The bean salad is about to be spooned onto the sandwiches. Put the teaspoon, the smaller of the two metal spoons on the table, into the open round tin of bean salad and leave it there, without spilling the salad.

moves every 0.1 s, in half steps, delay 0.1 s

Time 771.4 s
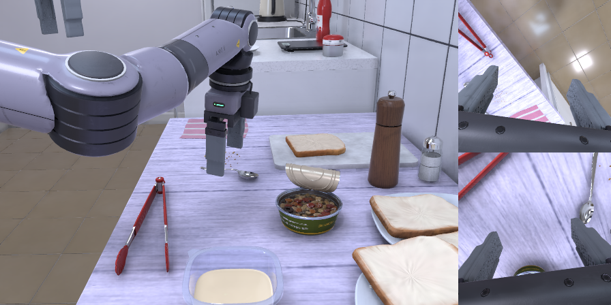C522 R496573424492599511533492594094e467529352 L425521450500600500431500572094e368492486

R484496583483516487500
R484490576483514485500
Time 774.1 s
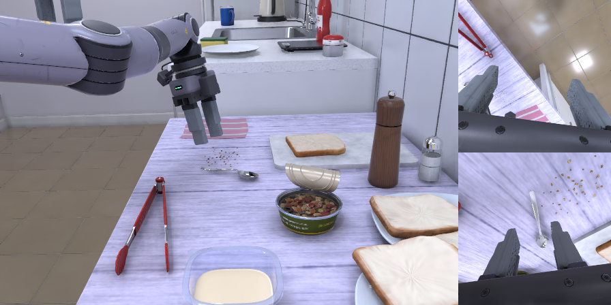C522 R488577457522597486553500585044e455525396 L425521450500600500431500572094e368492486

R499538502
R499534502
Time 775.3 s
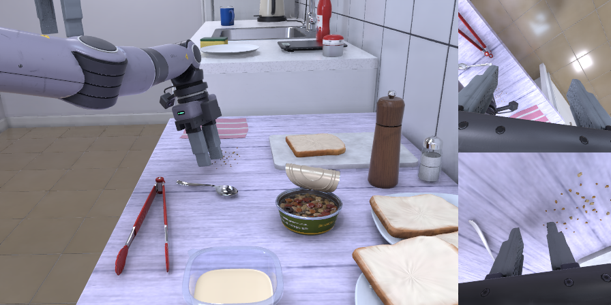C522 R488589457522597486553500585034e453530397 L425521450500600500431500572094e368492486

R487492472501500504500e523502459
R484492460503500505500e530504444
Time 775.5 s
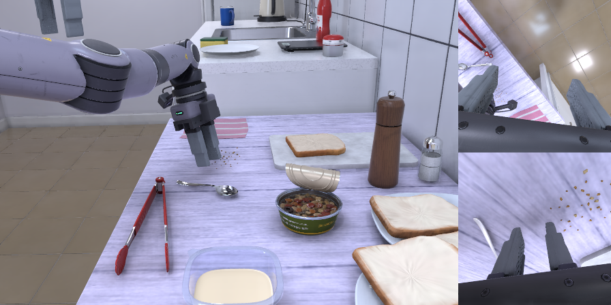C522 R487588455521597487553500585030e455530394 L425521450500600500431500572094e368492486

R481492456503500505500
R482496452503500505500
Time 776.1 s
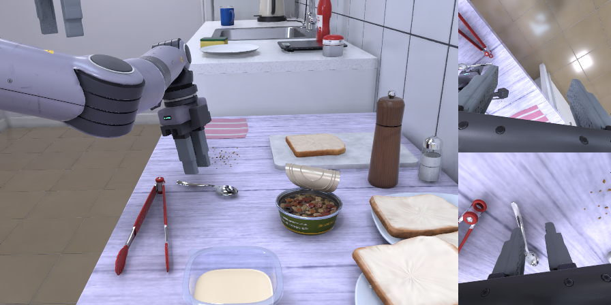C522 R482587442517598490553499585030e462533376 L425521450500600500431500572094e368492486

R493514486501500504500
R495512495
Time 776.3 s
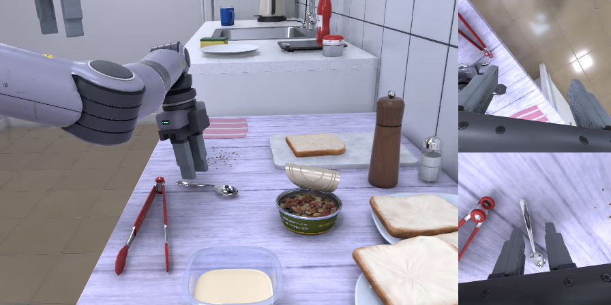C522 R481588440516598491553499585030e462534373 L425521450500600500431500572094e368492486

R499508498501500502500
hold
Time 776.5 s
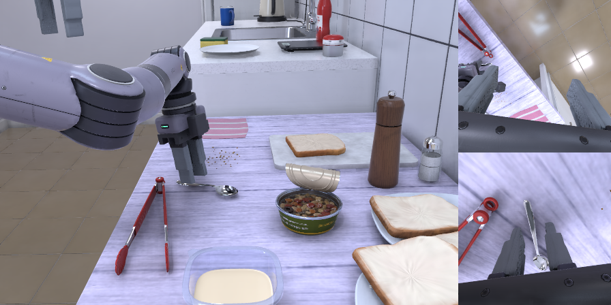C522 R481590439514599491553500585030e462535372 L425521450500600500431500572094e368492486

R500502500
hold
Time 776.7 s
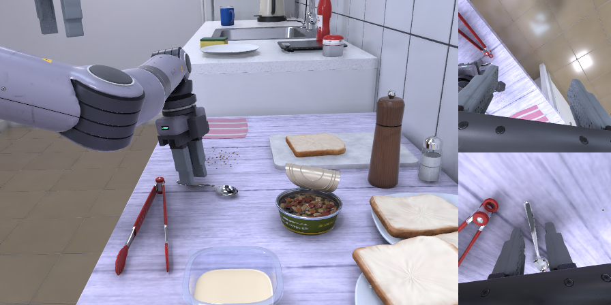C522 R481590439514599492553500585030e462535372 L425521450500600500431500572094e368492486

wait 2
R500504500
R499506498
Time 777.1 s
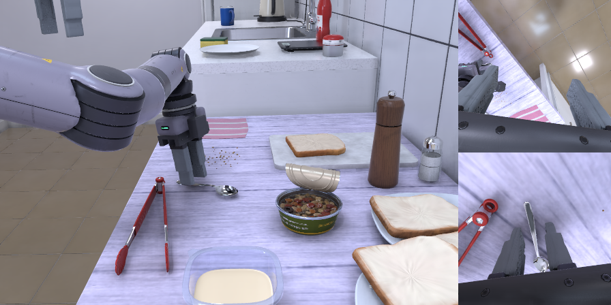C522 R481590439514599492553500585030e462535372 L425521450500600500431500572094e368492486

R497508497
R499508498
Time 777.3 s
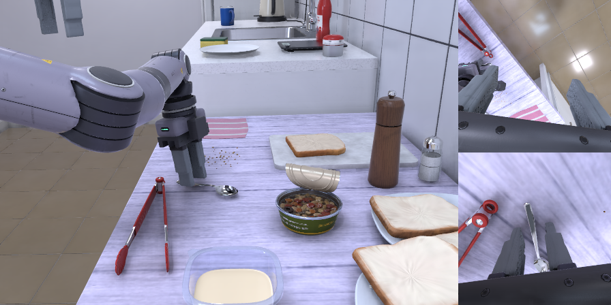C522 R481591439514599492553500585030e462536372 L425521450500600500431500572094e368492486

R499508498
R500506500
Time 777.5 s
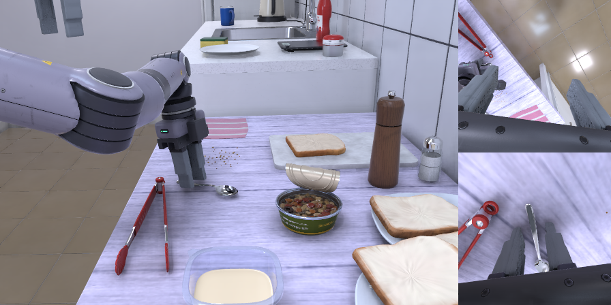C522 R480592439514599492553500585030e462536372 L425521450500600500431500572094e368492486

R500504500
R500504500
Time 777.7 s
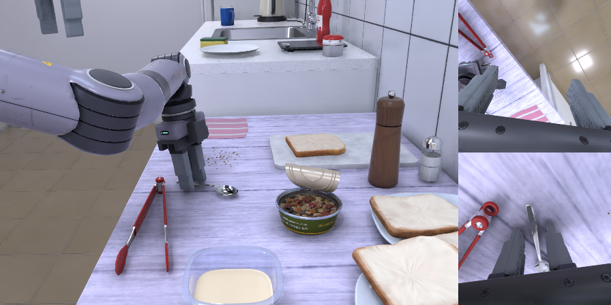C522 R480592439514599492553500585030e462536372 L425521450500600500431500572094e368492486

hold
R500502500
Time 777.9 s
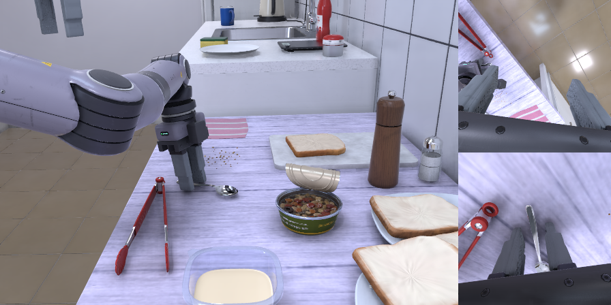C522 R480593438514599492553500585030e462536372 L425521450500600500431500572094e368492486

R500502500
hold
R500502500
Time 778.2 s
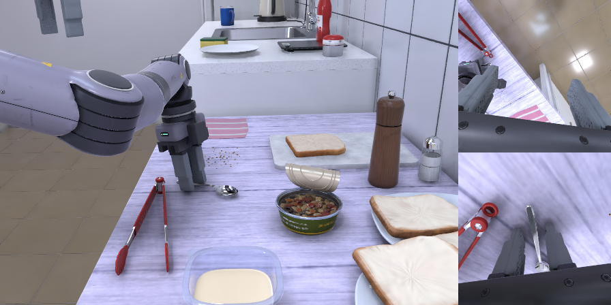C522 R480593438514599492553500585030e462537372 L425521450500600500431500572094e368492486

R500502500
R499504502
hold
R500500500
hold
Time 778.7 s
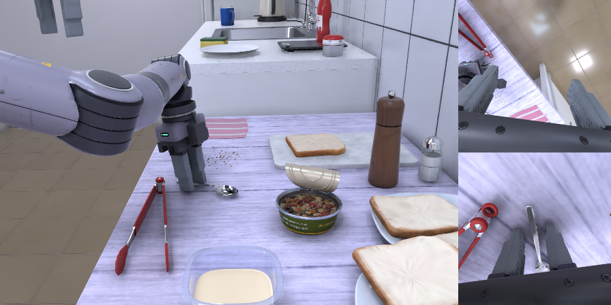C522 R480593438514599491553500585030e462537372 L425521450500600500431500572094e368492486

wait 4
R500500500500500500493
hold
hold
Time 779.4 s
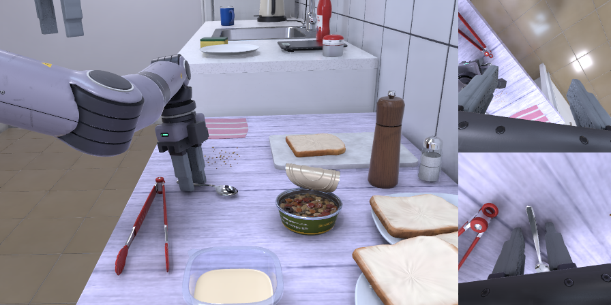C522 R480593438514599492553500585030e462537372 L425521450500600500431500572094e368492486

hold
R500500500500500500493
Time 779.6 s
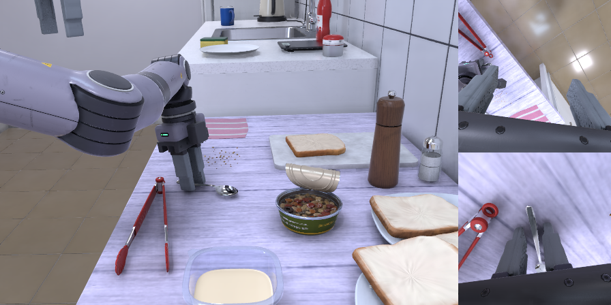C522 R480593438514599492553500585023e462537372 L425521450500600500431500572094e368492486

hold
R500500500500500500493
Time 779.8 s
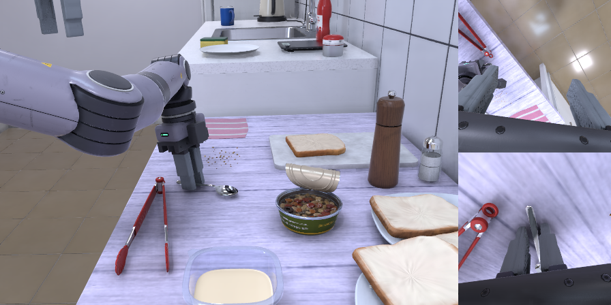C522 R480593438514599492553500585018e462537372 L425521450500600500431500572094e368492486

hold
R500500500500500500496
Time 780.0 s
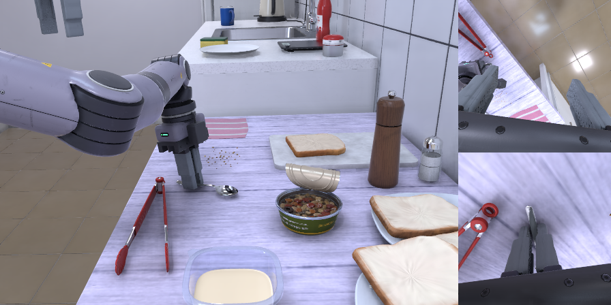C522 R480593438514599492553500585011e462537372 L425521450500600500431500572094e368492486

hold
R500500500500500500497
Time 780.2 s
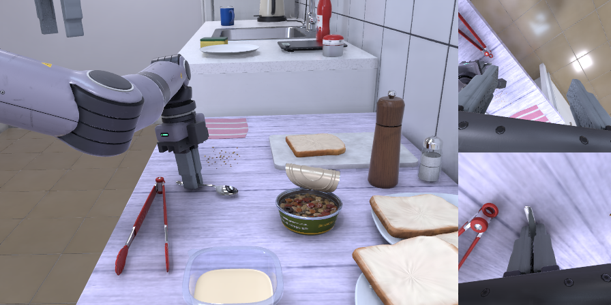C522 R480593438514599492553500585007e462537372 L425521450500600500431500572094e368492486

hold
hold
R500494500
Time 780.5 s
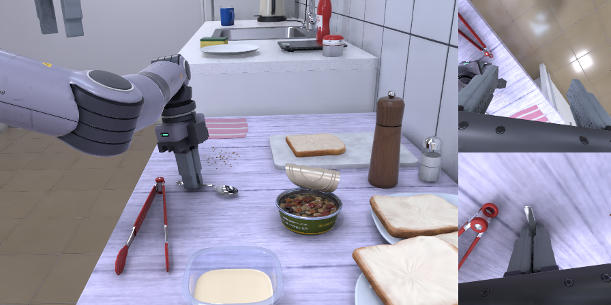C522 R480593438514599492553500585007e462537372 L425521450500600500431500572094e368492486

R500488500
R502478501
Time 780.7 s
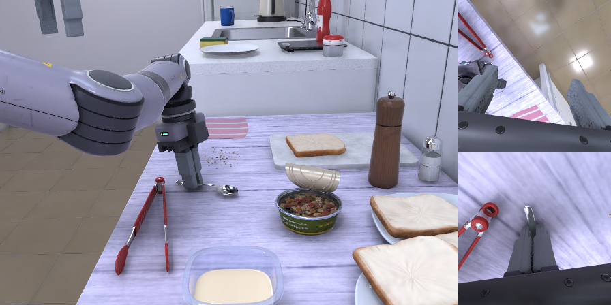C522 R480593438514599492553500585007e462537372 L425521450500600500431500572094e368492486

R502472499
R503466495
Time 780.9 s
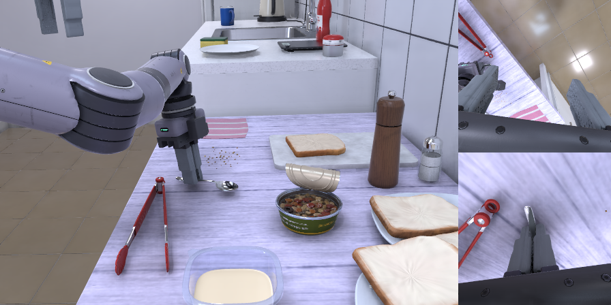C522 R481590438514599492553500585007e462536372 L425521450500600500431500572094e368492486

R506464491
R509464488
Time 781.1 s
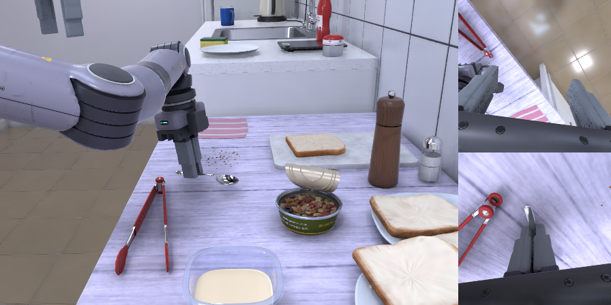C522 R481587438514599492553500585007e463535371 L425521450500600500431500572094e368492486

R509466488
R510472486
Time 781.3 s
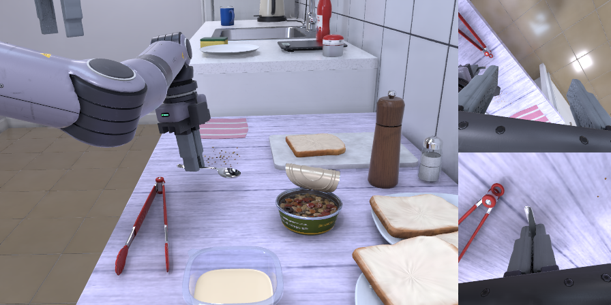C522 R482583437514599492553500585007e463533370 L425521450500600500431500572094e368492486

R512478487
R509484488
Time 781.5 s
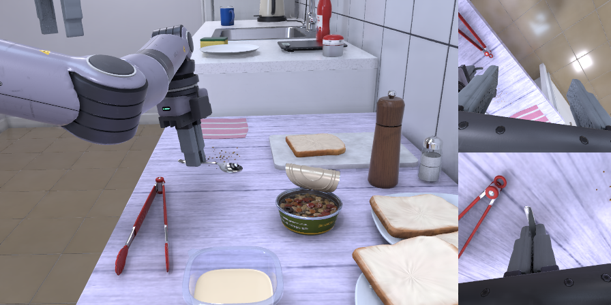C522 R483580435514599492553500585007e464532369 L425521450500600500431500572094e368492486

R506490493
R503496497
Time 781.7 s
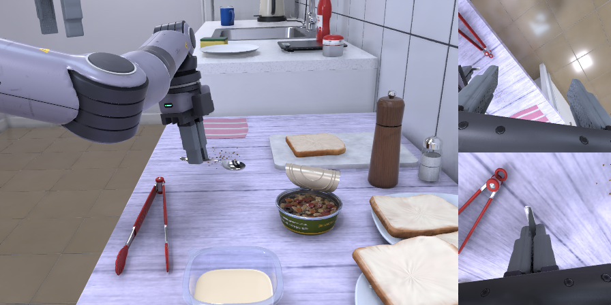C522 R484579434514599492553500585007e465531368 L425521450500600500431500572094e368492486

hold
hold
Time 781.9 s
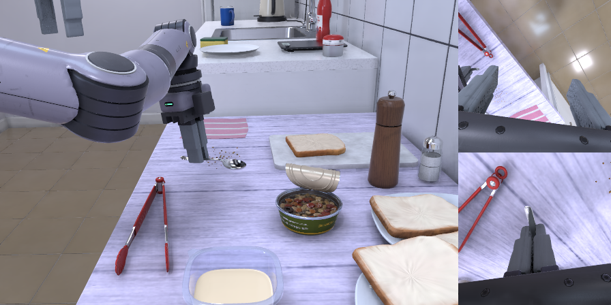C522 R484578434514599492553500585007e465531368 L425521450500600500431500572094e368492486

hold
R501498496
R505496491501498502500
R509494482503496505500
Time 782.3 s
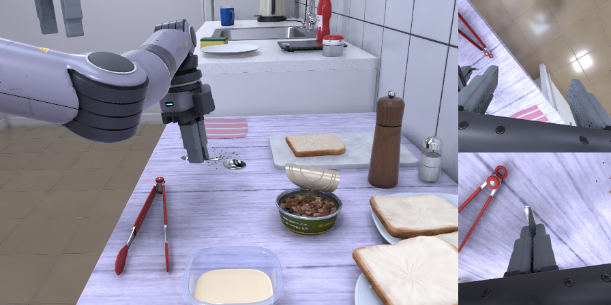C522 R484578434514599492553500585007e465531367 L425521450500600500431500572094e368492486

R513492476503496505500
R517490469502494507500
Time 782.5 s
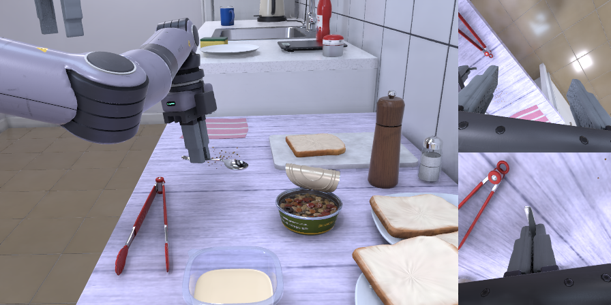C522 R485578432512599493551500586007e465531365 L425521450500600500431500572094e368492486

R520488464504492509500
R523486461504492509500
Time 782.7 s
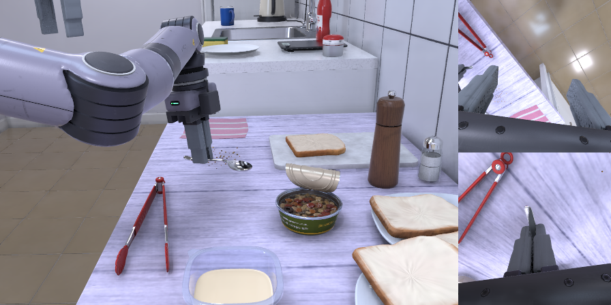C522 R487577429510599494550500587007e466530362 L425521450500600500431500572094e368492486

R525486459504490509500
R529488460505490512500
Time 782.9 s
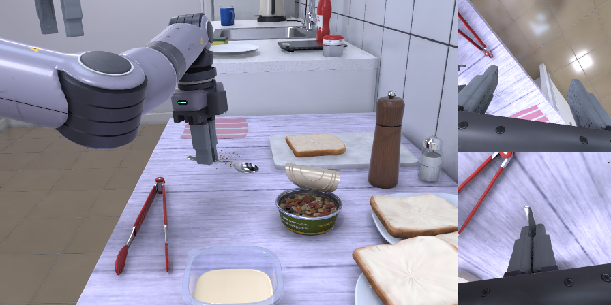C522 R489575425507600496547501588007e466529358 L425521450500600500431500572094e368492486

R532490459505490512500
R533492461505490512500e503484472
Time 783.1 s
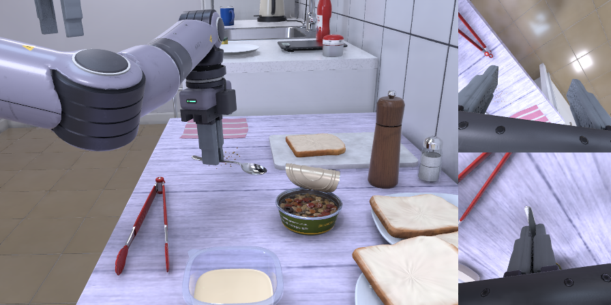C522 R492574421503600497544501590007e467529355 L425521450500600500431500572094e368492486

R535496464505488512500
R537498469505488514500
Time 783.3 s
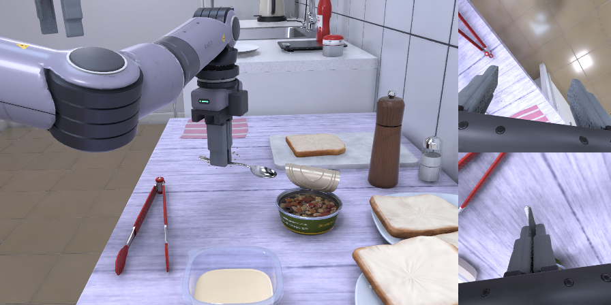C522 R496573417499600499540501591007e467527352 L425521450500600500431500572094e368492486

R535500470505488514500
R534502474505490512500
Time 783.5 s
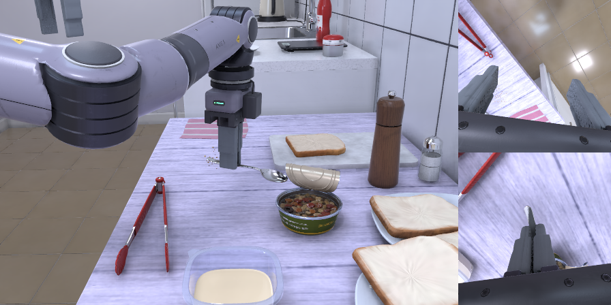C522 R500573413494600501536501593007e467526351 L425521450500600500431500572094e368492486

R535504476506490510500
R534504480504492509500
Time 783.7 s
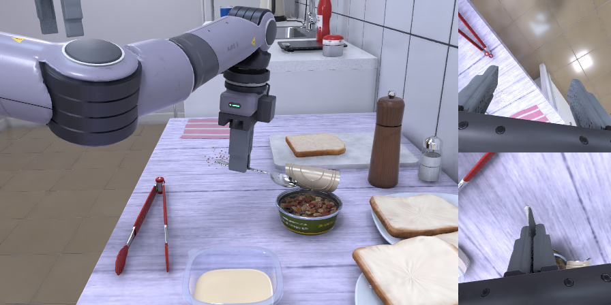C522 R503573410489599503533501595007e467526351 L425521450500600500431500572094e368492486

R529504485504492507500
R526506488502494507500
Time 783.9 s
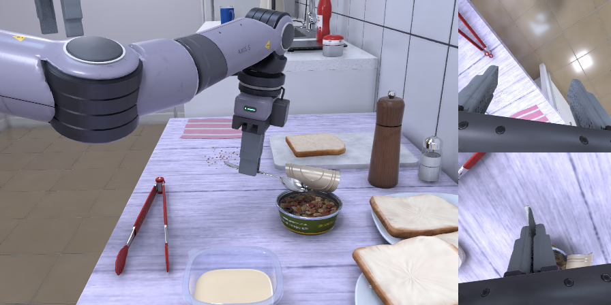C522 R507574408485599504529501596007e468525352 L425521450500600500431500572094e368492486

R521506491503494505500
R516504494501496504500
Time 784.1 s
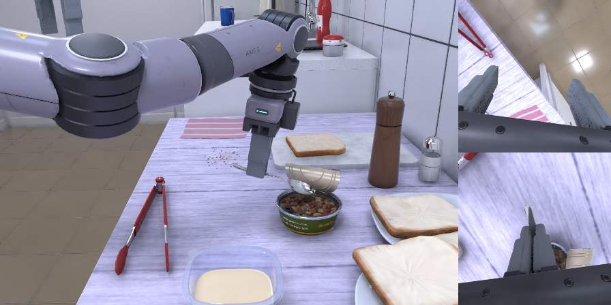C522 R510574407483598505527500596007e468525354 L425521450500600500431500572094e368492486

R511502497
R504502499500498500500
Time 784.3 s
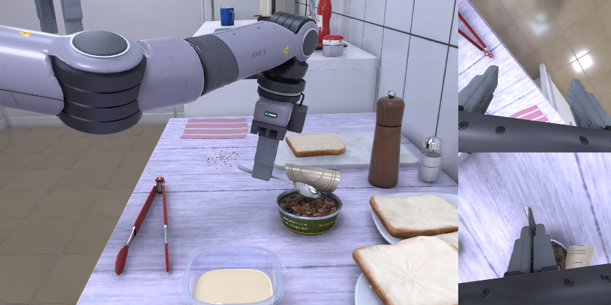C522 R511575406481598505525500597007e468524356 L425521450500600500431500572094e368492486

hold
hold
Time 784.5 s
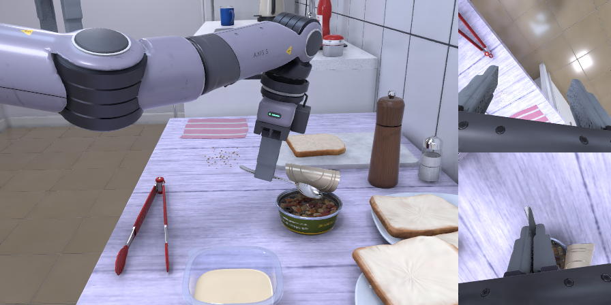C522 R512575406480598505525500597007e468524357 L425521450500600500431500572094e368492486

hold
R502502501499500502500
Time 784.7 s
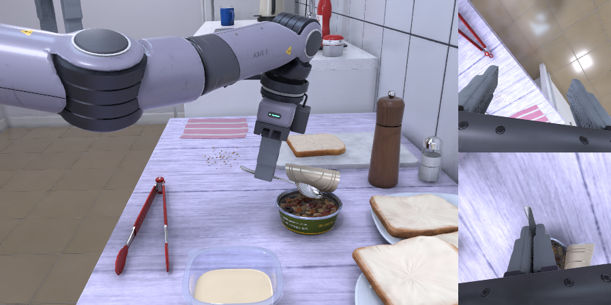C522 R512575406481598505524500597007e468524357 L425521450500600500431500572094e368492486

R502504499501500504500
R502506499
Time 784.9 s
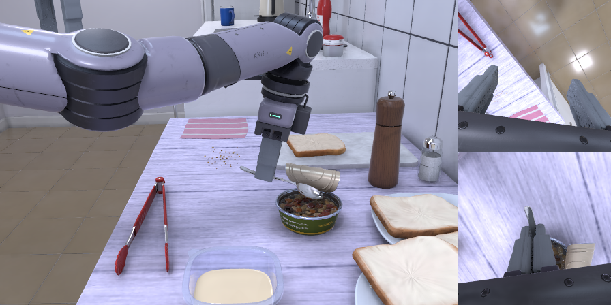C522 R512575406480598505524500597007e468524357 L425521450500600500431500572094e368492486

R504506499501500502500
R504508501501500502500
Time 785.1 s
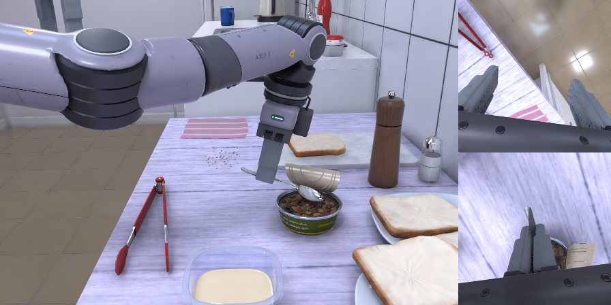C522 R512576406479598505525500597007e468524358 L425521450500600500431500572094e368492486

R504508501501500504500
R502508499
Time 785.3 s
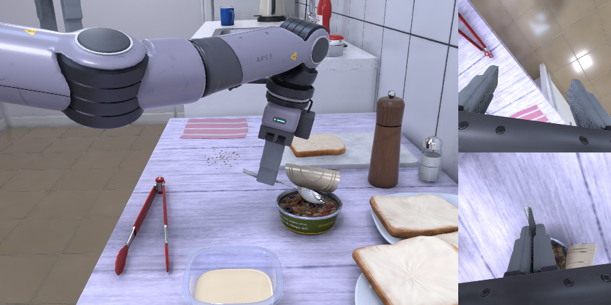C522 R513577406477597506525500597007e468524359 L425521450500600500431500572094e368492486

R504508499499500502500
R504508499499500502500
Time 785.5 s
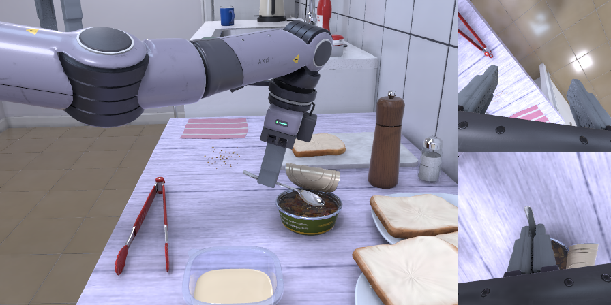C522 R513577406476597506524500597007e468524360 L425521450500600500431500572094e368492486

R504506499501500502500
R505506497501500502500
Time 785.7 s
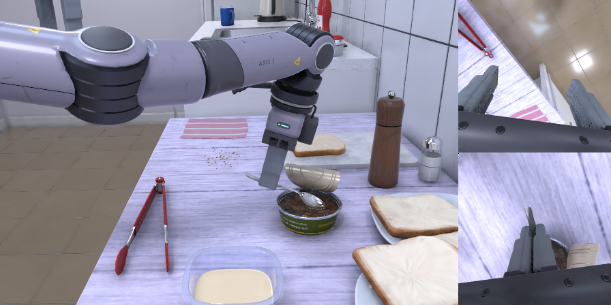C522 R514578406475597506524500597007e468524362 L425521450500600500431500572094e368492486

R504508499501500502500
R502508499
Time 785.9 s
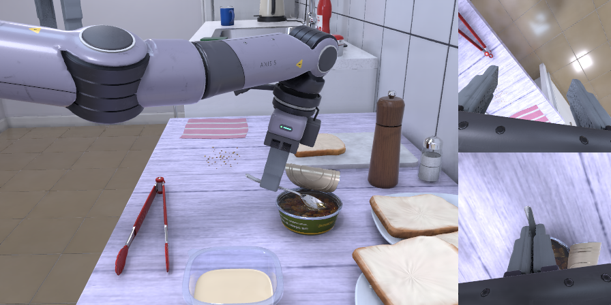C522 R514579406474596507524500597007e467524363 L425521450500600500431500572094e368492486

R502504499499500502500
hold
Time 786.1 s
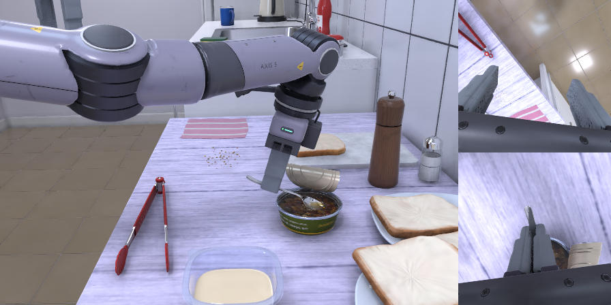C522 R514580406474596507524500597007e467524364 L425521450500600500431500572094e368492486

hold
hold
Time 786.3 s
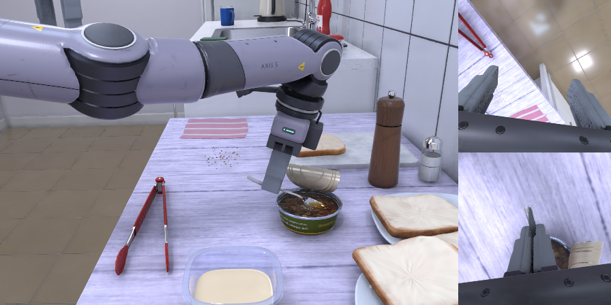C522 R515580406473596506524500597007e467523365 L425521450500600500431500572094e368492486

hold
hold
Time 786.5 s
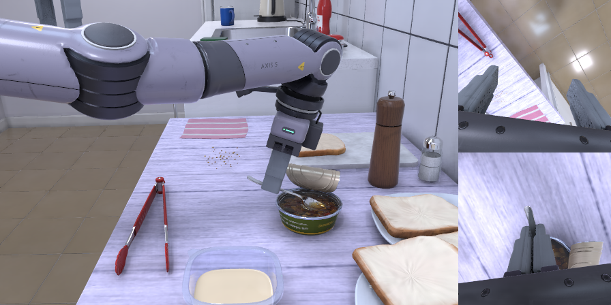C522 R514580406473596506524500597007e467523365 L425521450500600500431500572094e368492486

hold
hold
